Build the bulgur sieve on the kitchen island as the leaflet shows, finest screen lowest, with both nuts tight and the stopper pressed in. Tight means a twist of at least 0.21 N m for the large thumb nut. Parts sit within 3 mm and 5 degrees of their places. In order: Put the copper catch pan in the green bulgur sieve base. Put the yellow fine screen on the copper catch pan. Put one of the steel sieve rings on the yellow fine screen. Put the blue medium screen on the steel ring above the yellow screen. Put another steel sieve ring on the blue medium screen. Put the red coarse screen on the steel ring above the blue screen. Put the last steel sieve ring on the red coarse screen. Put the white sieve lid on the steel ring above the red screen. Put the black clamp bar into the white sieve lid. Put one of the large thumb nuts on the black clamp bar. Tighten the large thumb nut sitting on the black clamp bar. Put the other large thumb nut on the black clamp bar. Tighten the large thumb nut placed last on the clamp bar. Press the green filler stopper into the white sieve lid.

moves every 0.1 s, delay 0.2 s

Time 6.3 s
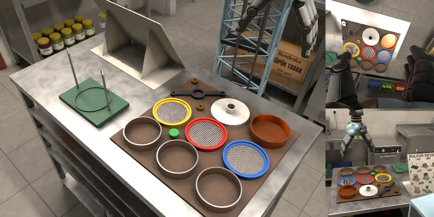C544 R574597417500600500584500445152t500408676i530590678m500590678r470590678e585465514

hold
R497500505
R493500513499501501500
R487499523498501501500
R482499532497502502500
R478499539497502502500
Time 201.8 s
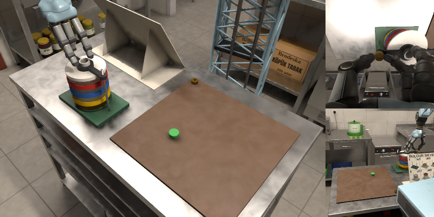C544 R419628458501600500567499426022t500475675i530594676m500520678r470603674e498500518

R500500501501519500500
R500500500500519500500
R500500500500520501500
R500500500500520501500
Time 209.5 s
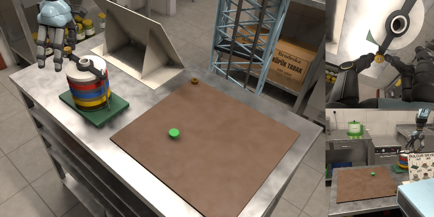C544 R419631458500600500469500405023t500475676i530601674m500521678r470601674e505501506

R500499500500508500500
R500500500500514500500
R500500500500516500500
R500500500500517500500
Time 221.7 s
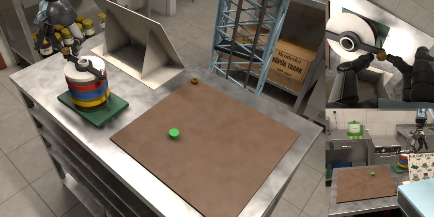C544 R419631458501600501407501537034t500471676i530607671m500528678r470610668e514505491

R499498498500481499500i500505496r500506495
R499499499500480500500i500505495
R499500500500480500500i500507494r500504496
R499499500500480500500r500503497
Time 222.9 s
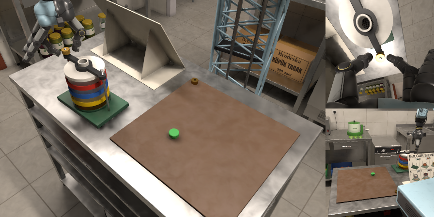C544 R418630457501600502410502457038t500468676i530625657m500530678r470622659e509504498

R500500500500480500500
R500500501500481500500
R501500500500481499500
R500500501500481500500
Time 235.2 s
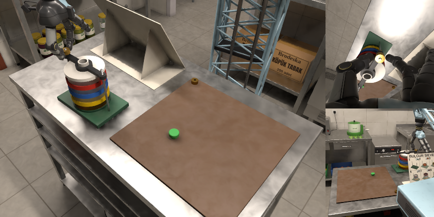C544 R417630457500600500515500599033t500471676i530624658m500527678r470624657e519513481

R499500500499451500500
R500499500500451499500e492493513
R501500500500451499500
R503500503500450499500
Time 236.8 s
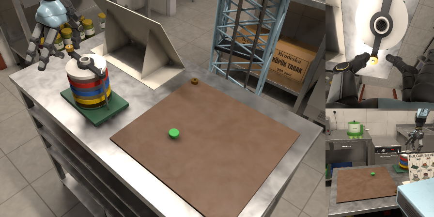C544 R419630457502600501452502413043t500460677i530624657m500527678r470624657e504502506

R500500495500463500500t500514497
R501500495499476500500t500514497
R502500495499488500500t500513497
Rt500513497
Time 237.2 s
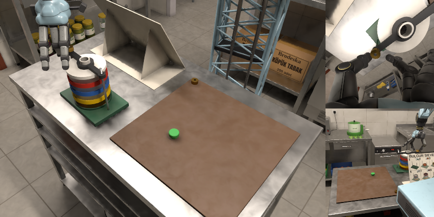C544 R417630458501600501509501400037t500467677i530624657m500527678r470624657e500503512

hold
Rt500512497
R503499496
R503499496500502500500t500512496
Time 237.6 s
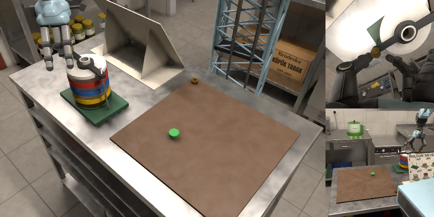C544 R416630458501600500516500401034t500469676i530624657m500527678r470624657e499503513

R504499498500503500500
R505499500500504500500
R506498501500505500500
R507497502500505499500
R506496503500505499500
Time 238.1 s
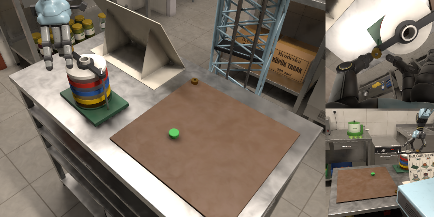C544 R417630459500600501514501401033t500471676i530624657m500527678r470624657e500502513

R505496503500505500500t500509497
R505497503500505500500
R506498503500505500500t500506498
R504498502t500505498
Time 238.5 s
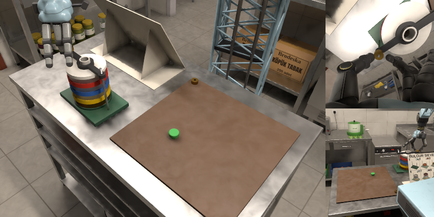C544 R418629461500600500509500400030t500474675i530624657m500527678r470624657e501500514

Rt500503499
Rt500501499
Rt500499500
hold
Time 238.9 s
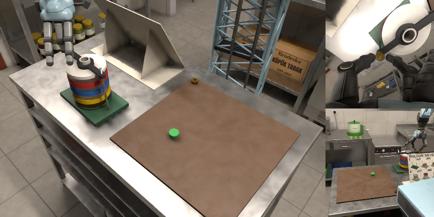C544 R419629462500600500506500400028t500476674i530624657m500527678r470624657e502498515

Rt500498501
R501501499t500500501i500499501m500496499r500499501
Rt500503500i500494505m500491498r500493506
Rt500507498i500493506m500487496
Rt500498501i500502498m500502501r500502498
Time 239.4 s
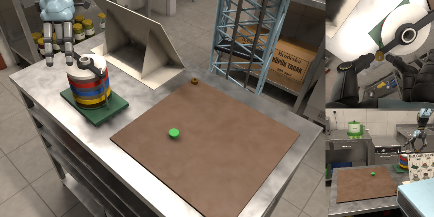C544 R419629461500600500505500400028t500474675i530624658m500525677r470624658e502498514

Rt500497501m500504502
Rm500505502
Rt500498501m500502501
Rt500499500
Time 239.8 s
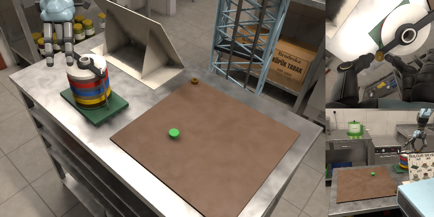C544 R419629461500600500505500400029t500473676i530624658m500525678r470623658e502498514

Rt500503500m500496500
Rt500506500m500494500
hold
Rt500500499m500494500
Rt500503499i500499501m500495498r500499501
Rt500506498i500494505m500490496r500495505
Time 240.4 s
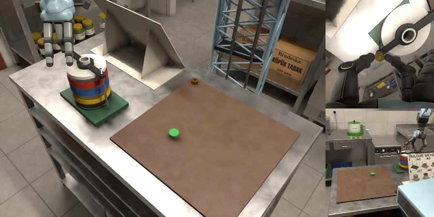C544 R419629461500600500505500400025t500475677i530625657m500523679r470625657e502498514

Rt500510497i500493506m500486494r500493506
Ri500492506m500487495r500493506
Rt500510497i500492506m500487495r500492506
Ri500492506r500492506
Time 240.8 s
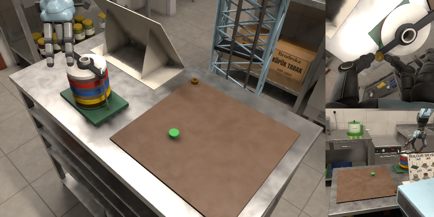C544 R419629461500600500505500400023t500475676i530619661m500521678r470620661e502499514

Ri500492505r500492506
Ri500492505r500492505
Ri500492505r500492505
R500500500500501500500i500492505r500493504
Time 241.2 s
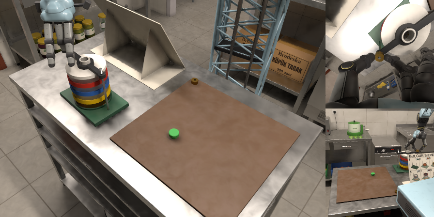C544 R419629461500600500505500400023t500475676i530610668m500521678r470611668e502499514

R500500500500508500500i500492505r500493504
R500500500500517500500i500492504
R500500500500528500500m500486495r500495502
R500500499500537500500
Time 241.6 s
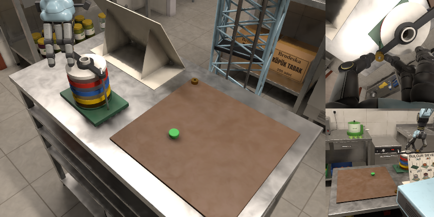C544 R419629461500600500498500400023t500475676i530600674m500521678r470602673e502499514

R500500499500545500500i500497501r500497501
R500500500500549500500r500496501
R501500500500551500500
R501500500501552500500
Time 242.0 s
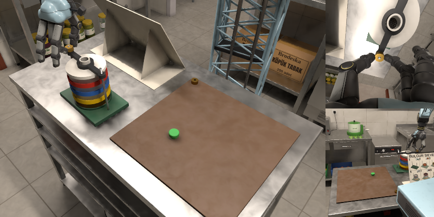C544 R419629461501600500447500415022t500475676i530595676m500521678r470597675e504499509

R500500500501552500500
R500500499501552500500
R501500499500551500500
R501500499500550500500
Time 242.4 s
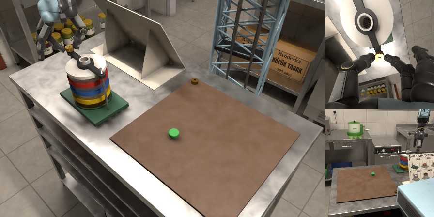C544 R419629461501600500404501471022t500475676i530594676m500521678r470594676e509500502

R500500500500550501500
R500500500501549501500
R500499500501549500500
R500500500500549500500
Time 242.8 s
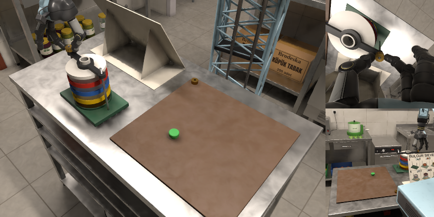C544 R419630461500600500408500540022t500476676i530594676m500521678r470594676e513502496

R500500500500550500500
R501499499500549500500e512510481
R500500499501549500500
R500500499501549500500
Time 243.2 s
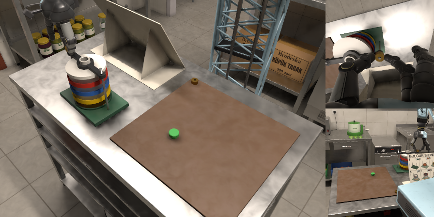C544 R420629461501600500455500589022t500476676i530594676m500522678r470594676e517505489

R501499499501550501500
R500499500500550501500
R500499500500549500500
R500499500500546500500
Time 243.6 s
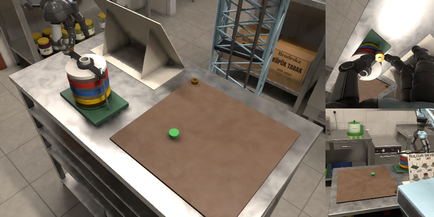C544 R419630461500600500522499598023t500476676i530594676m500522678r470594676e521509482

R500499500500539500500
R500499500500531500500
R500499500500522500500
R500499500501514500500
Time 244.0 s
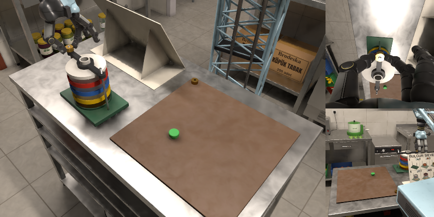C544 R419629461500600500573500568023t500476676i530594676m500522678r470594676e523513478

hold
R500499500500502500500
R500499500
hold
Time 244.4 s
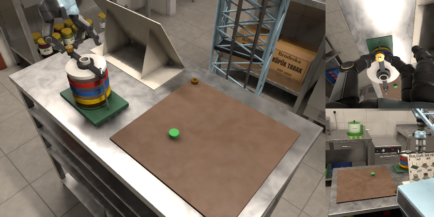C544 R419630461500600501584499554022t500476676i530594676m500522678r470594676e524515476

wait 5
Rt500507498m500488496
Rt500503499m500495498
Rt500499500m500501500
hold
Rt500499500
Rt500499500m500500499
Rt500497500i500504498m500502500r500504498
Rt500495500i500510495m500505500r500510495
Rt500496500i500517491m500504500r500515492
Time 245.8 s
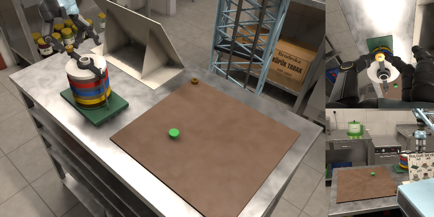C544 R419629461500600500584500554026t500475676i530594676m500524678r470594676e524514476

Ri500517490m500502500r500521488
Ri500516490r500515490
R501498500500494500500i500513490r500512492
R501496500500488500500i500510492r500508493
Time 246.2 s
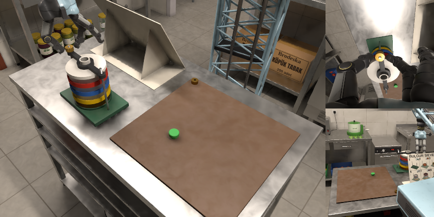C544 R419629461500600500584499554034t500470676i530609668m500528678r470609668e524514476

R500495500500480500500r500506495
R500497501500474500500
R500499500500465500500i500505496r500505496
R500500500500457500500i500505496r500505496e495492509
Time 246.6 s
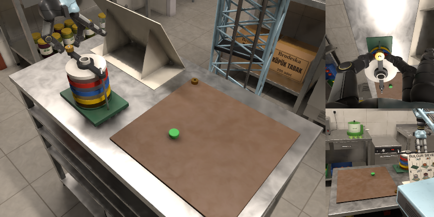C544 R420628461500600500575499566035t500470676i530620661m500528678r470621660e524513477

R500500500499452500500i500503497
R500500500499451500500
R500499500500451500500i500501499
R500499500500452500500i500503497
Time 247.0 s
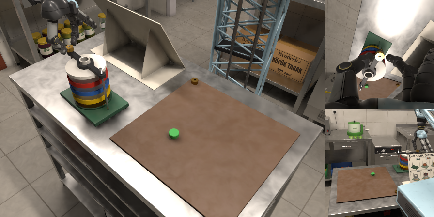C544 R420628461500600500528500596035t500470676i530624657m500528678r470624658e522509481

R500499499500452500500
R500499501499451500500i500503497
R501500500500451499500
R501500500500452499500
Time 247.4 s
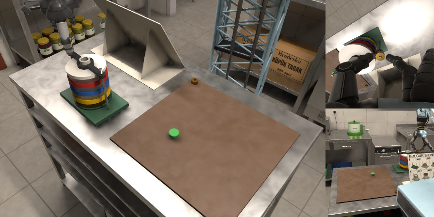C544 R419628461500600500462500592035t500470676i530623659m500528678r470625657e518505487

R500500500500451500500
R500500501499450500500
R500499501499450500500e491494515
R500499500500450499500
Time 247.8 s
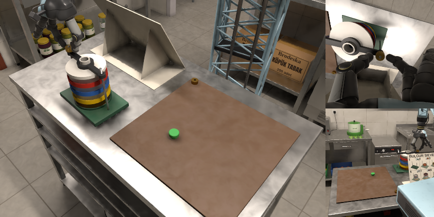C544 R420628461500600500412500547035t500470676i530622659m500528678r470625657e514502494

R500500499500449500500
R500500500500449500500
R500500501499449500500
R500499500500449499500
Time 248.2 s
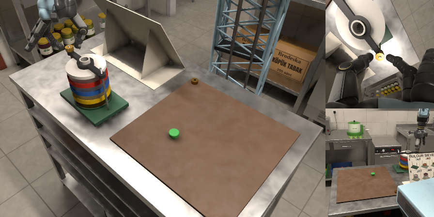C544 R420628461500600501402501478035t500470676i530622659m500528678r470625657e511500500

R500500500500449499500
R500500500500449500500
R500500500499453500500
R500499500499463500500
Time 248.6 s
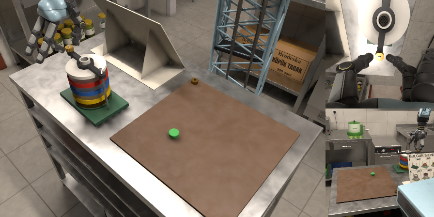C544 R420628461501600501441501419035t500470676i530622659m500528678r470625657e506498507

R500501501500474499500
R501504501500480500500
R502505500500485500500
R501503500500492500500
